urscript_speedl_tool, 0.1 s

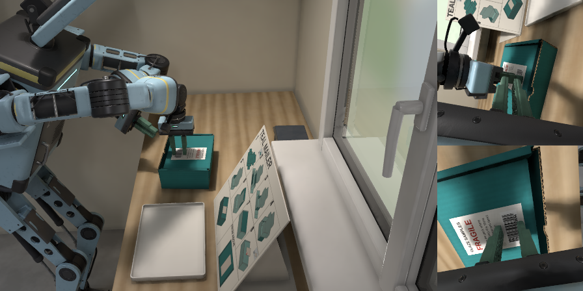R -150 791 1312, 3 100 0, -100 3 6, 25. L -234 722 1319, 81 47 -36, -50 87 3, 8. Base. Camera 876, -1 51 86, 100 2 0

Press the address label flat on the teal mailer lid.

speedl(in_tool([0.000, 0.000, 0.000, 0.00, 0.00, 0.00]), a=5) # right
rq_move(198) # right
speedl(in_tool([0.000, 0.000, 0.000, 0.00, 0.00, 0.00]), a=5) # left
rq_move(234) # left
set_base([0.000, 0.000, 0.00])
